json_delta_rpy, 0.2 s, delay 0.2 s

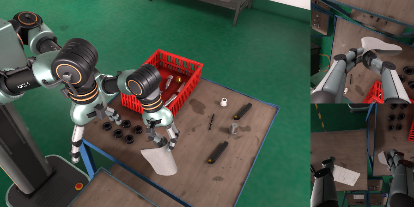R 624 13 1261, 0 0 -100, 0 100 0, 126, tips 0 -75 146, 12 74 147, -12 74 147. L 745 170 1129, 37 -3 -93, -89 -30 -35, 0, tips 0 10 145, 12 -2 147, -12 -4 146. Camera 964 -227 1788, -38 57 -72, 83 55 0

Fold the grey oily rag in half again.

{"left": {"position": {"x": 2.9, "y": -6.7, "z": 0.0}, "rotation": {"roll": 1.2, "pitch": -0.8, "yaw": -7.6}}}
